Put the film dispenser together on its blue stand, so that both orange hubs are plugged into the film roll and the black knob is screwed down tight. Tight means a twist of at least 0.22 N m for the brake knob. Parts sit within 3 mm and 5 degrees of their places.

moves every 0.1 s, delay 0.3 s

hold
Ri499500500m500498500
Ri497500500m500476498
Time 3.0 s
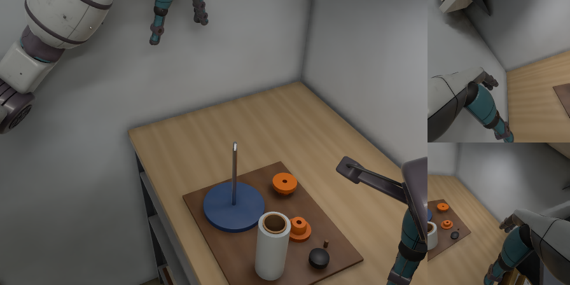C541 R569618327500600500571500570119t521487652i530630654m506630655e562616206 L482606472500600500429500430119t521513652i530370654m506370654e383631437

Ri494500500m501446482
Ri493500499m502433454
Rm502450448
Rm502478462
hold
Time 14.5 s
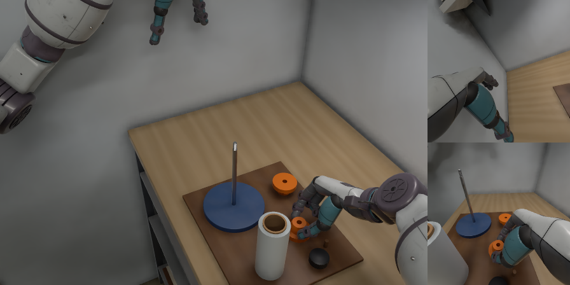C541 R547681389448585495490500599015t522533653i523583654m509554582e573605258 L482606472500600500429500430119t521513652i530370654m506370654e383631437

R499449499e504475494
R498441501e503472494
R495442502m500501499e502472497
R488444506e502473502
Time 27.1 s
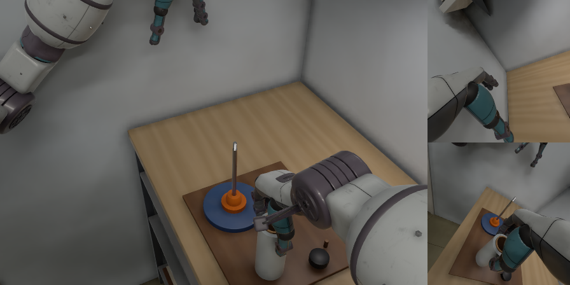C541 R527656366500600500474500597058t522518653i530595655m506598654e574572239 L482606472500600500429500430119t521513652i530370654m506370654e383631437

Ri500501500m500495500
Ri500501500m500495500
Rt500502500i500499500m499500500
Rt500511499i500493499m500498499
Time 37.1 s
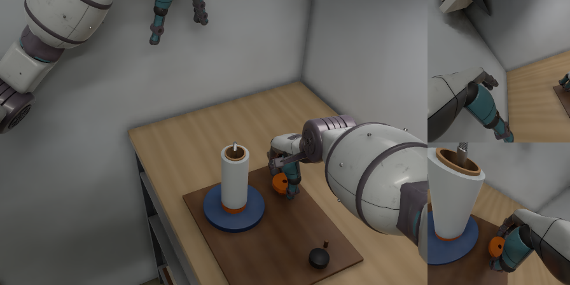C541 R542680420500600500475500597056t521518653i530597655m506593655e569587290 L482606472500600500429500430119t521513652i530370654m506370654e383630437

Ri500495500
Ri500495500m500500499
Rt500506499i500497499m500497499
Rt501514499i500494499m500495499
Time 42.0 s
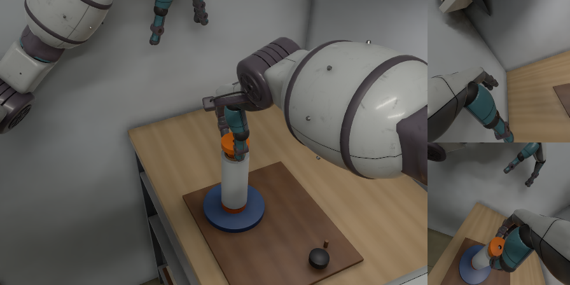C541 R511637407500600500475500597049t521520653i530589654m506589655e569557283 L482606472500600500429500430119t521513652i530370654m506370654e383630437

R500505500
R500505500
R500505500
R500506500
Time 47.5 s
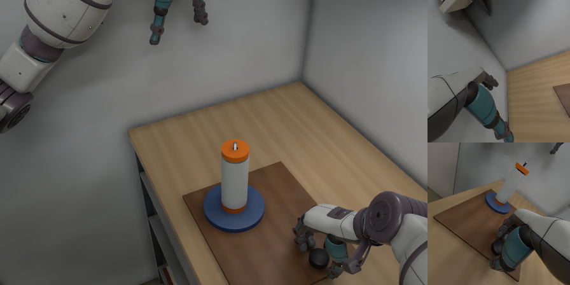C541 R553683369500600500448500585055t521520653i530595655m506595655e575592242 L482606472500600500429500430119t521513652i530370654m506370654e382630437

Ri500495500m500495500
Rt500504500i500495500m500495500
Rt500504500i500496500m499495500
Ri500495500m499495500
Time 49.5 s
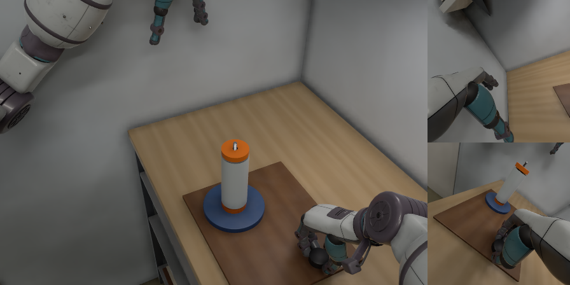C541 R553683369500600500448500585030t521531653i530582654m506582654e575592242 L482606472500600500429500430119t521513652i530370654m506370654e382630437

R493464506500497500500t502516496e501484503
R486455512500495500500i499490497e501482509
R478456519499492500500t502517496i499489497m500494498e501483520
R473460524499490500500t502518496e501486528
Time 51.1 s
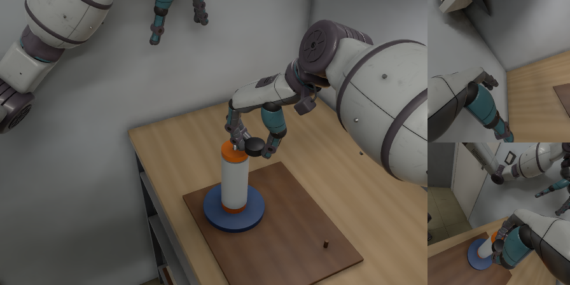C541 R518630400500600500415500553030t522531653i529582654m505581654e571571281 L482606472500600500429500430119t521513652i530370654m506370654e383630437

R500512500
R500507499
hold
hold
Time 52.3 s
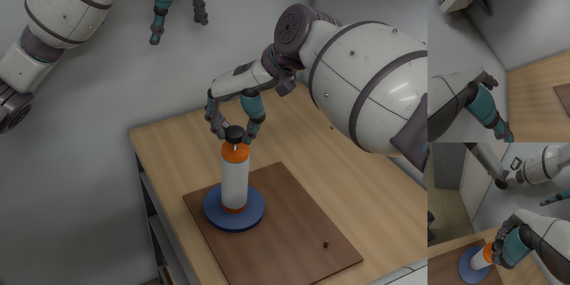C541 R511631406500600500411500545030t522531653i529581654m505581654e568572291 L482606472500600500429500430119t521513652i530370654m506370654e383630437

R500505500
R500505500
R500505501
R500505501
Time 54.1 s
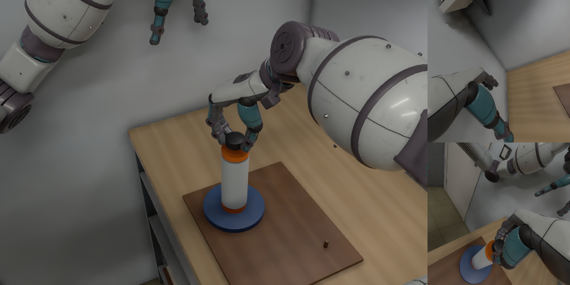C541 R511635406500600499428500569028t521531653i530580654m506581654e570569286 L482606472500600500429500430119t521513652i530370654m506370654e383630437

R500500501500530500500
R500500501500529500500
R500500501500530499500e494484505
R500500501500531499500
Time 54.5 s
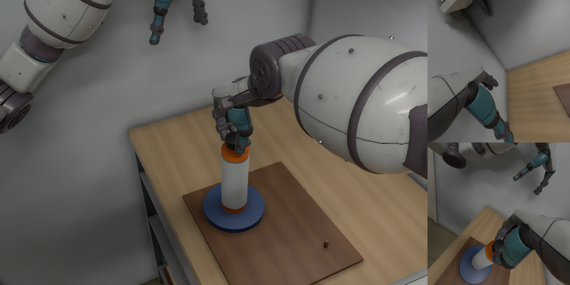C541 R510635407500600500466500594028t520531653i529580654m506581654e568554282 L482606472500600500429500430119t521513652i530370654m506370654e383630437

R500500501500532500500e494493512
R500500501500534500500
R500500501499539499500e488490526
R500500501499543499500
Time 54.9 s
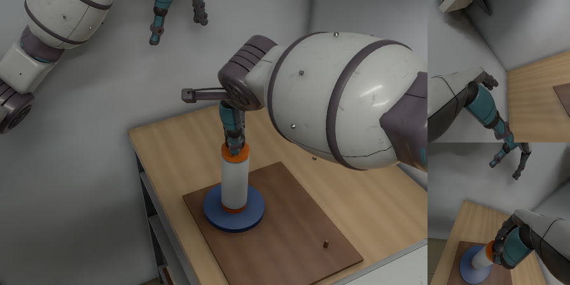C541 R510635407499600500510500600028t520532653i529580654m506581654e566549285 L482606472500600500429500430119t521513652i530370654m506370654e383630437

R501500502499549499500e477489544
R501500502499554499500e472491551
R501500501499557499500e469494553
R501501501498557499500t505534489i500480493m501489496e469500551
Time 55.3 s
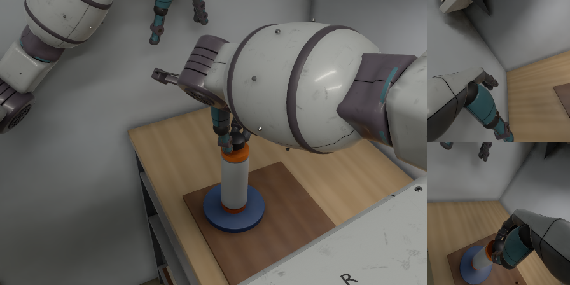C541 R511635408499600501566500576028t521532653i529580654m506581654e560546298 L482606472500600500429500430119t521513652i530370654m506370654e383630437

R502501501498557500500e469505548
R501500500498556500500
R500500500498539499500
hold
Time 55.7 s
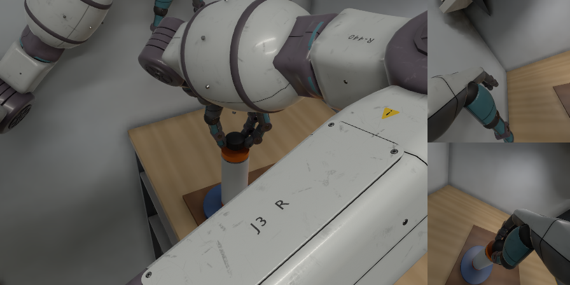C541 R511635408499600502599500514028t520532653i529579654m506581654e551545313 L482606472500600500429500430119t521513652i530370654m506370654e383630437

R499500500498503500500
hold
Rt505529491i499483494m500490496
Rt502512497i500493498m500496498
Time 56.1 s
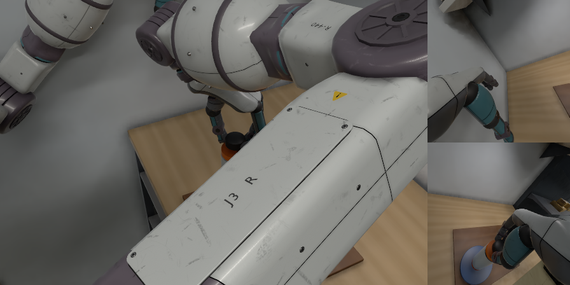C541 R512635408501600501595499470028t520532653i530579654m506581654e544548325 L482606473500600500429500430119t521513652i530370654m506370654e383631437

R500500500500498501500t499500500i500500501m501500500
R500500500500497501500t500499500i500501500m500501500
R500500500500497500500t500499500
R499501500500493500500i500500499m500501500
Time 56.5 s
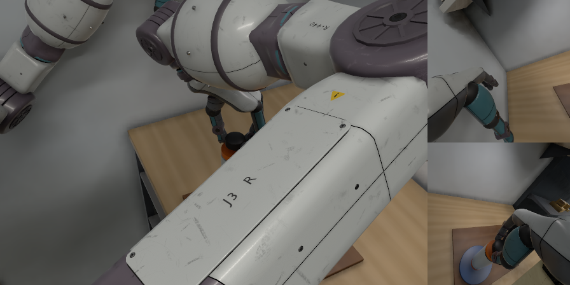C541 R512635408500600500596500471030t521531653i530581654m506582654e544549325 L482606473500600500429500430119t521513652i530370654m506370654e383631437

R499500501500487500500t500499500i500502500m500502500e504495493
R499499500500484500500t500495500i500506500m501507500
R500498499500482500500t500492500i500510500m500510500
R500499499500470501500t500495500i500508500m500507500e515494477
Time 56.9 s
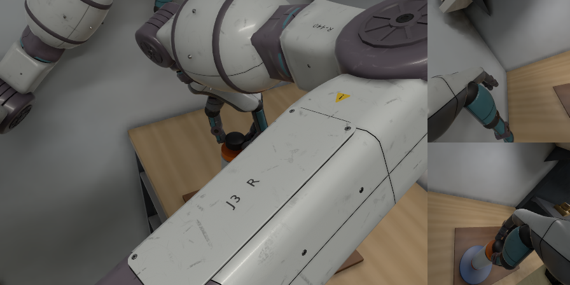C541 R512636408500600500598500481034t521529653i530583654m506584655e545548323 L482606473500600500429500430119t521513652i530370654m506370654e383630437

R499499500501456501500t501499500i500504500m500502500e521490465
R499499499501448501500
R499499498501445501500m500499500e530501450
R499500498501445501500t500501500
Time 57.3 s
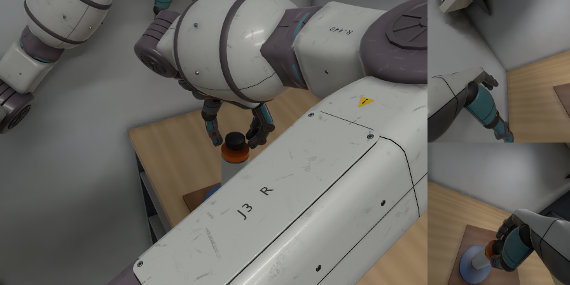C541 R511635408500600499599500515048t521523653i530591654m506592655e548546318 L481606473500600500429500430119t521513652i530370654m506370654e382630437

R499499498501447501500e527510450
R500500498501453501500
R500499499501459502500e513501467
R500500499501463502500e508497475
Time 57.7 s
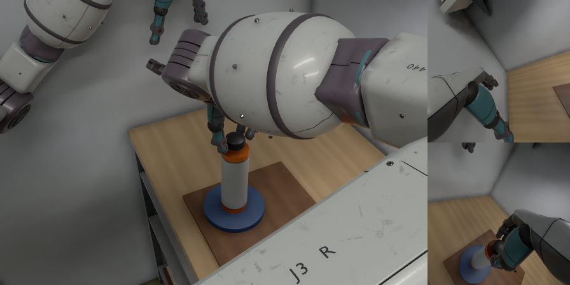C541 R510635408501600499559500581047t521524653i530591654m506591655e559545300 L482606472500600500429500430119t521513652i530370654m506370654e382630437

R501499500501467502500
R500500500500470502500
R501500500500472502500
R501500500500472502500
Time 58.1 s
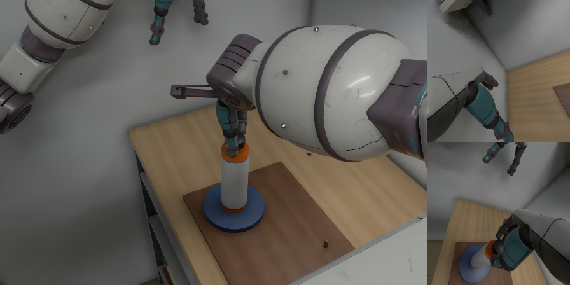C541 R510635407502600500504500600046t521525653i530591654m506591655e564546286 L482606472500600500429500430119t521513652i530370654m506370654e383631437

R501500500500471501500e512545496 Le499500500
R500500500500469501500e513564500
R501501499499468501500e508563506
R502501499499466501500
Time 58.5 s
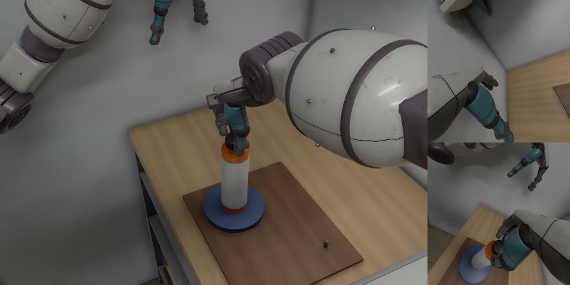C541 R510635407501600500458500591046t521525653i530591654m506591655e568557283 L482606472500600500429500430119t521513652i530370654m506370654e383630437

R501501499499462501500
R499501499499459501500e491525530
R499500500499470501500
hold
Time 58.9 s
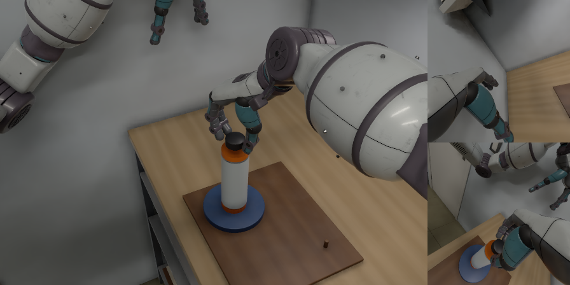C541 R511635406501600501419500559046t521525653i530591654m506591655e570578287 L482606472500600500429500430119t521513652i530370654m506370654e382630437

hold
R500499499499500500500
hold
Rt500501500m500499500
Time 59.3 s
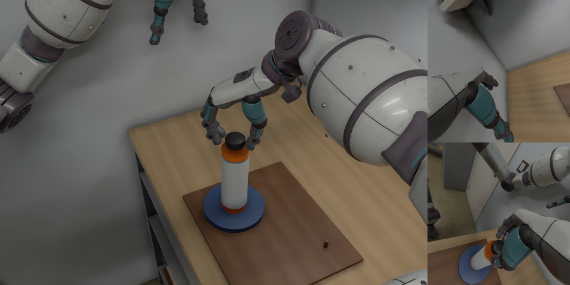C541 R511635406500600501407500536046t521525653i530591654m506591655e568581293 L482606473500600500429500430119t521513652i530370654m506370654e382630437

Rt500504500i500496500m500495500
R500501500500502500500t500508500i500493500m500492500
R500500500500503500500t500510500i500490500m500490500
R500500499500504500500t500499500i500490500m500495500
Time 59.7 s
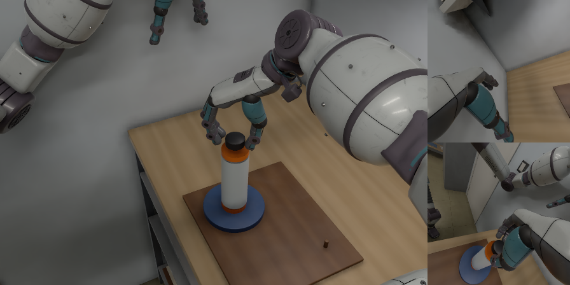C541 R511635406500600500407500536046t521525653i530591654m506591655e568581294 L482606472500600500429500430119t521513652i530370654m506370654e382630437

R499500500500507500500i500496500m500495500
R499500500500513500500t501505499i500499500m500498499
R500500500500522500500t502521496i500493498m500495498e506487482
R501500500500531500500t503533491i499486495m500492496
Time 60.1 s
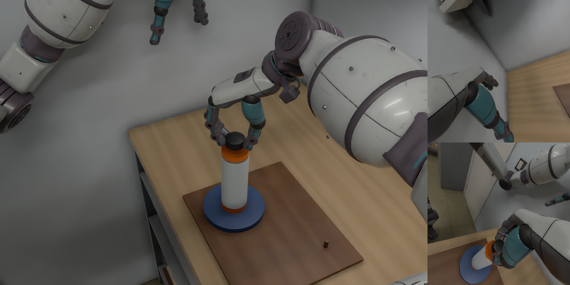C541 R511635406500600500409500542034t521528653i530581655m506583655e568581292 L482606472500600500429500430119t521513652i530370654m506370654e382630437

R500499500501536500500t504536488i499481493m500489495e505471478
R499499501501535500500i499480493m501487495
R499499501501533500500t502533489
R499499501501532500500m501487496
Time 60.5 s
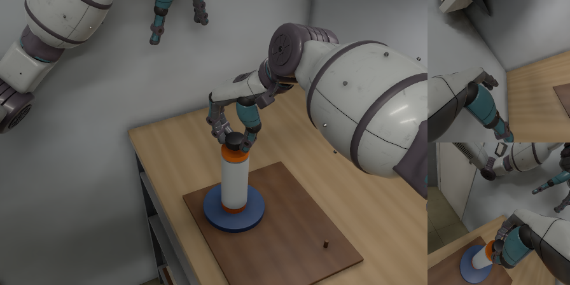C541 R511635406500600499433501575029t522533653i530581654m505582654e570573284 L482606472500600500429500430119t521513652i530370654m506370654e382630437

R499499501500531500500e498483498
R499499501500533499500t502532489i500481494e499502504
R500499502500535499500t502531490i500482494m501488496
R500499502500536499500t502530490
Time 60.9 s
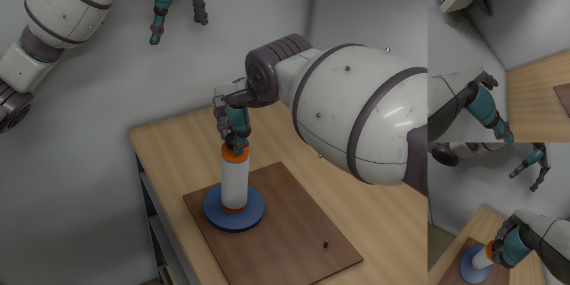C541 R510635407499600500474500597028t522533653i530581654m506582654e570563281 L482606472500600500429500430119t521513652i530370654m506370654e382630437

R500499502500539499500t502529491i499483495
R500499502500543499500i499484495
R501499502499547499500e484490539
R501499502499552499500
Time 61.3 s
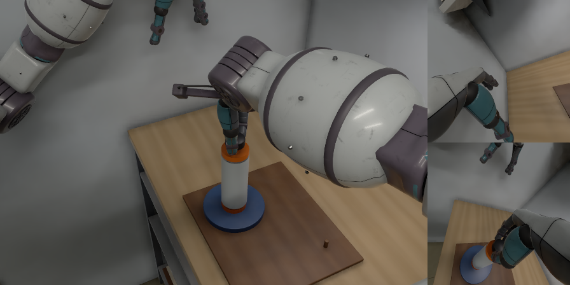C541 R510635407499600500527500596029t522532653i530580654m506582654e569564286 L482606472500600500429500430119t521513652i530370654m506370654e382630437

R501499502499556499500t501528491m500489496e473492554
R501499501498558499500e468494557
R501499501498558499500e462479555
R502499500497558499500e458466550
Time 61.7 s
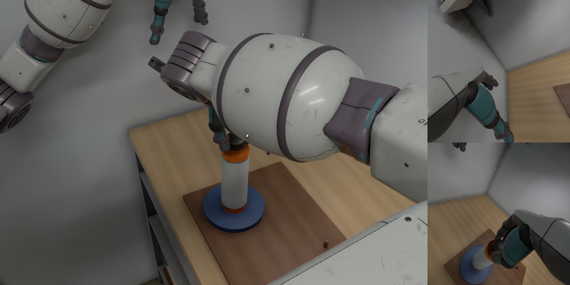C541 R511635408498600502585500553029t522532653i530581654m506582654e561562304 L482606472500600500429500430119t521513652i530370654m506370654e382630437

R501499500497549499500e462467538 Le499498500
R500499500498528499500
R500498499
hold
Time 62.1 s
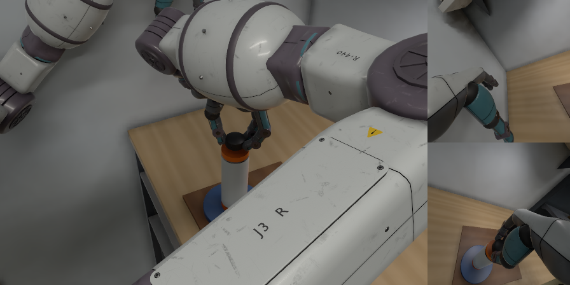C541 R512635408500600501597501477029t521532653i530580654m505582654e547552323 L481606473500600500429500430119t521513652i530370654m506370654e382630437

hold
R500499499499499500500t501518495i500490497m501493498
R500499500499498500500t500503500i500498500m500499500
R500499500500497501500t500499500i500501500m500501500
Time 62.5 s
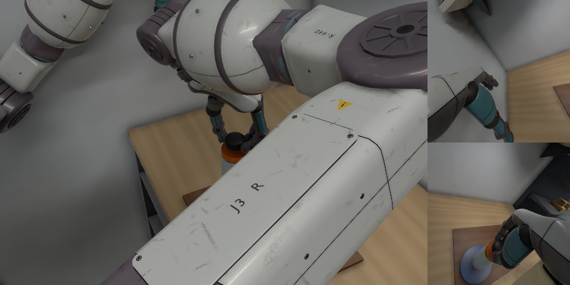C541 R512635408500600500595500469029t521532653i530580654m505582654e545551325 L482606473500600500429500430119t521513652i530370654m506370654e382630437

R500499500500496501500e501496497
R500500500500492500500t500500499i500501500m500501500e502494495
R499499500500484500500t499500500i500501500m500501500
R499499500500467500500t499497500i500504500m500504500e514491478
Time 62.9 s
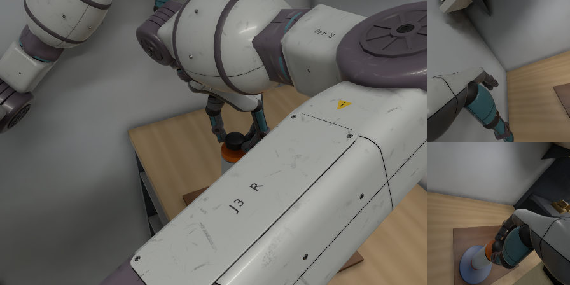C541 R512635408500600500596500473033t522529653i530582654m505583654e545550324 L482606472500600500429500430119t521513652i530370654m506370654e382630437

R499499500501452501500t499493500i500508500m500508500
R499500498501444501500t500495500e528494455
R499501497501442501500m500504500
R499500498501443501500t501500500e530505447
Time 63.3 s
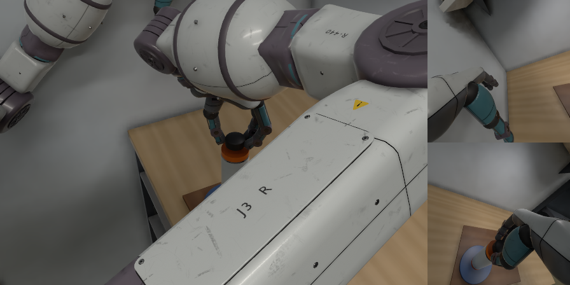C541 R511635409500600499600500507037t521528653i530584654m505586654e548548320 L481606473500600500429500430119t521513652i530370654m506370654e382630437

R499500499501445501500t500501500i500501500
R499499499501451501500t500501500e523511455
R500499498501457502500e514502465
R500500498501461502500e509498473
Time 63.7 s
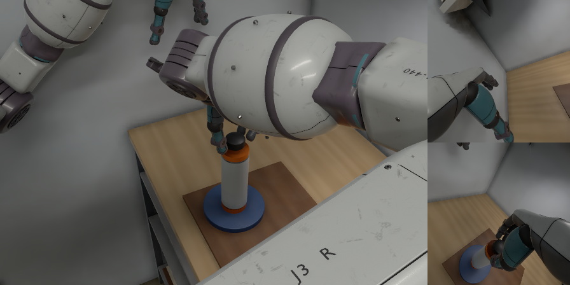C541 R511635408501600499555500583047t521524653i530591654m505591654e562548296 L482606472500600500429500430119t521513652i530370654m506370654e382630437

R500501499501465502500
R500500500501469502500e506506487
R501501500500472502500
R501500500500472502500
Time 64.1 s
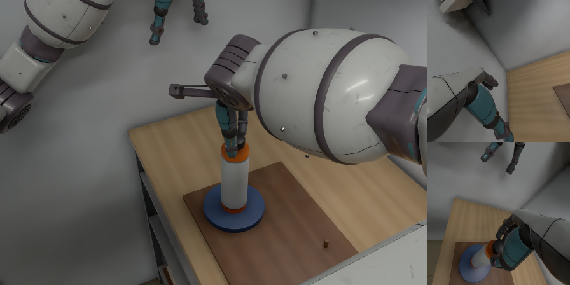C541 R510635407502600500500500600046t521525653i530591654m505591654e566549285 L482606472500600500429500430119t521513652i530370654m506370654e382630437

R500500499500470501500e511539495
R501500500500469501500e512557499
R501501499499469501500e508563506
R501502499499468501500
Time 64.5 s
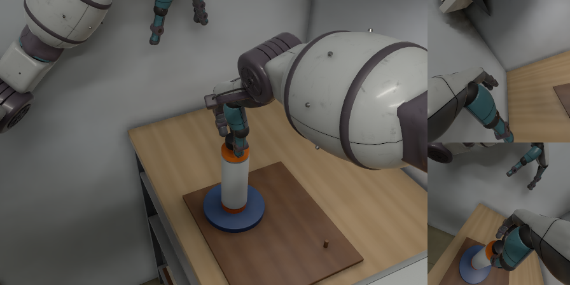C541 R510635407501600500464500593046t521525653i530591654m505591654e567552283 L482606472500600500429500430119t521513652i530370654m506370654e382630437

R501500500499464501500
R500500500499460501500
R499501500499467501500
R499501500499482501500
